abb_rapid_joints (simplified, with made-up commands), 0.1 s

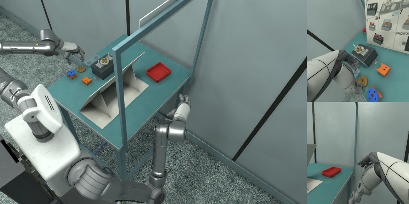R joints 27 24 -3 129 38 -74 41, 644 -167 165, 34 63 -70, 89 2 45, 104, tips 9 -10 133, 25 112 135, 7 113 135, -11 113 131. L joints 108 120 -116 132 83 -42 22, 476 491 127, 0 0 -100, -97 24 0, 56, tips 13 -14 134, 26 -87 136, 7 -86 135, -11 -44 71. Torso joints 639. Base. Camera -19 -591 1220, 45 39 -80, 70 -71 5
T_ROB_R: MoveAbsJ [26.9,23.6,-2.5,129.1,38.4,-73.7,41.0], v10, fine, tool0;
T_ROB_R: g_MoveTo 103.7;
T_ROB_R: Set_thumb [8.8,-10.0,133.1];
T_ROB_R: Set_index [24.9,112.3,134.9];
T_ROB_R: Set_middle [6.5,112.7,135.3];
T_ROB_R: Set_ring [-11.4,113.1,131.3];
T_ROB_L: MoveAbsJ [107.9,119.9,-116.5,132.1,83.0,-42.3,21.6], v10, fine, tool0;
T_ROB_L: g_MoveTo 56.0;
T_ROB_L: Set_thumb [12.6,-14.4,134.0];
T_ROB_L: Set_index [25.6,-87.0,135.5];
T_ROB_L: Set_middle [6.7,-86.1,135.2];
T_ROB_L: Set_ring [-10.7,-43.8,70.9];
Set_torso [639.2];
Set_base [0.0,0.0,0.0];

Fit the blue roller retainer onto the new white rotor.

T_ROB_R: MoveAbsJ [26.8,23.5,-2.6,128.9,38.3,-73.5,40.9], v10, fine, tool0;
T_ROB_R: Set_thumb [8.8,-9.9,133.1];
T_ROB_R: Set_index [24.9,112.2,134.9];
T_ROB_R: Set_ring [-11.4,113.0,131.4];
T_ROB_L: MoveAbsJ [107.0,124.8,-124.2,137.4,61.7,-43.4,45.7], v400, fine, tool0;
T_ROB_L: g_MoveTo 54.4;
T_ROB_L: Set_thumb [12.6,-14.4,134.9];
T_ROB_L: Set_index [25.6,-86.4,135.5];
T_ROB_L: Set_middle [6.7,-85.5,135.2];
T_ROB_L: Set_ring [-10.7,-43.7,70.4];
Set_torso [640.3];
